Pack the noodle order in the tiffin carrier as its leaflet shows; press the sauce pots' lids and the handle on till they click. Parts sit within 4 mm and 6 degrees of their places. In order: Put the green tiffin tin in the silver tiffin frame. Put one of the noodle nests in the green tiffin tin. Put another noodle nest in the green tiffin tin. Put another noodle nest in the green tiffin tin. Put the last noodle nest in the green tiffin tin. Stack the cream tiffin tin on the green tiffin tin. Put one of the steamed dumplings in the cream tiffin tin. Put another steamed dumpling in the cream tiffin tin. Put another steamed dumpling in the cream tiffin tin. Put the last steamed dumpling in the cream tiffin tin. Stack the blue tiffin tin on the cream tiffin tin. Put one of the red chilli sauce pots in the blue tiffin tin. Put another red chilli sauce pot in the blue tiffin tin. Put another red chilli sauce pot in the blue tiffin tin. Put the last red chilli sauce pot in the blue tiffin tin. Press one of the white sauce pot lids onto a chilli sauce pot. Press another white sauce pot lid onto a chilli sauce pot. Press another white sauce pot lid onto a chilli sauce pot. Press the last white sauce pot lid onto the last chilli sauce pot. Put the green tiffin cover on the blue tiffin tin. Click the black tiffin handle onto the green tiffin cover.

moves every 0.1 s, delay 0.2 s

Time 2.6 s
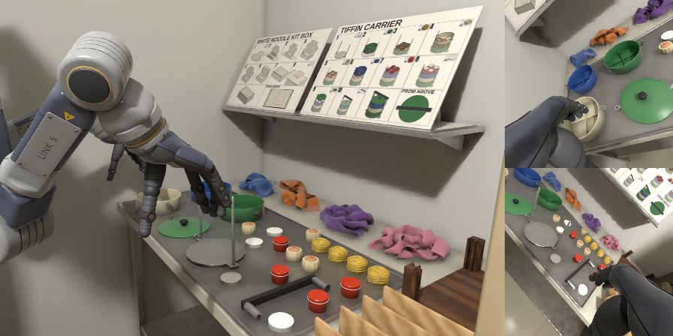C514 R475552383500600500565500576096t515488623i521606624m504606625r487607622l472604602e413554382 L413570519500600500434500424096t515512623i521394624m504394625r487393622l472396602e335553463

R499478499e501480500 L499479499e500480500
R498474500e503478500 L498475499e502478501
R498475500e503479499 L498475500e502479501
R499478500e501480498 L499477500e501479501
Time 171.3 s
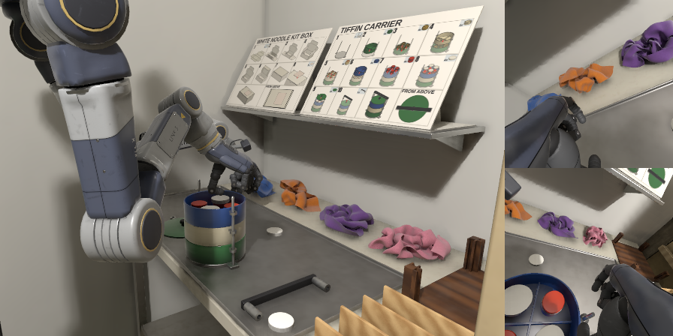C514 R493566456497599514599500517032t515514608i516579609m506544573r490540564l478540557e453556378 L501590533505600497434501425033t515486609i515419610m507456574r490460566l479461559e415551473

R516515460499482499500r500500501 L526508458498483497500
R515525462500482499500 L524510462498484498500
R514532463500483499500 L519513469498485498500
R514534464500483500500 L511513481498489498500
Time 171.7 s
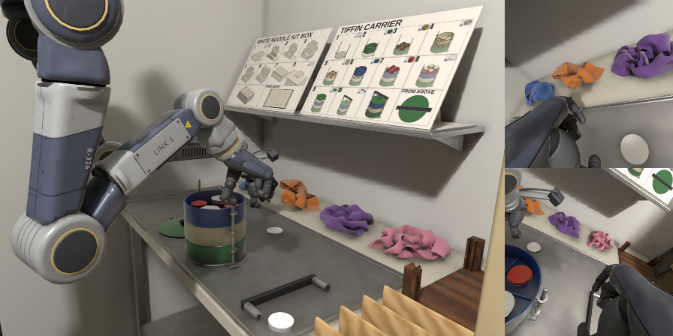C514 R501567437494599512591501542032t515514608i516579609m506543574r490540566l479539559e435555369 L513594514510599497455501411033t515486609i515419610m507456574r490460566l479461559e420549467

R514534465500482500500 L504510491499493498500
R514534465500482499500 L501505497499497499500
R513533465500483499500
R513532466500484500500
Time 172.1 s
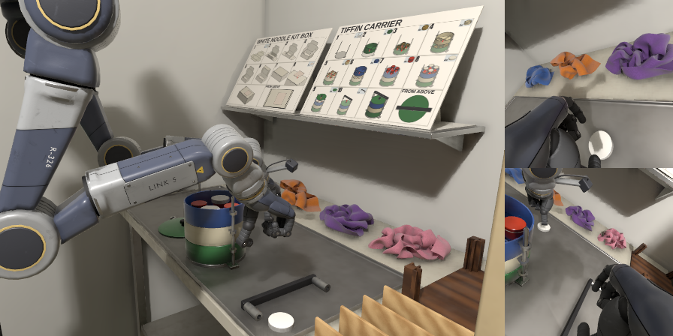C514 R508582421490599511576501565032t515514608i516579609m506543574r490540566l479539559e425553370 L519600505513599497471501404033t515486609i515419610m507456574r490460566l479461559e426546465

R512529469500485500500
R508521478500488499500
R505512486500492499500 L499500500
R501505493
